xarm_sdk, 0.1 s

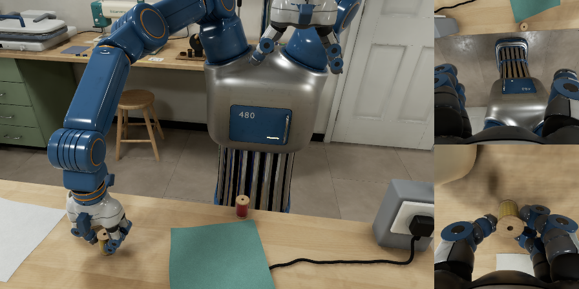R 631 -301 47, 0 0 -100, 0 100 0, 21, tips 0 -22 115, 16 25 118, -16 18 117. L 445 52 384, 0 0 -100, 0 -100 0, 115, tips 0 72 116, 15 -71 117, -15 -71 117. Camera 1030 -7 569, -82 -12 -55, -15 99 1
right.set_servo_cartesian([630.6, -300.6, 46.7, -180.0, -0.1, 180.0])
right.set_gripper_position(153)
right.move_thumb(0.0, -21.8, 115.5)
right.move_index(16.3, 24.6, 117.7)
right.move_middle(-15.9, 18.2, 117.0)
left.set_servo_cartesian([445.2, 52.3, 383.7, 180.0, 0.0, 0.0])
left.set_gripper_position(850)
left.move_thumb(0.0, 72.0, 115.6)
left.move_index(15.2, -70.7, 117.3)
left.move_middle(-15.2, -70.7, 117.3)

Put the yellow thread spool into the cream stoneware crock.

right.set_servo_cartesian([631.1, -300.6, 57.2, -180.0, 0.0, 180.0])
right.set_gripper_position(45)
right.move_thumb(0.0, -16.1, 113.5)
right.move_index(14.3, 17.6, 115.7)
right.move_middle(-14.8, 15.2, 115.8)
left.set_servo_cartesian([445.0, 52.3, 383.7, 180.0, 0.0, 0.0])
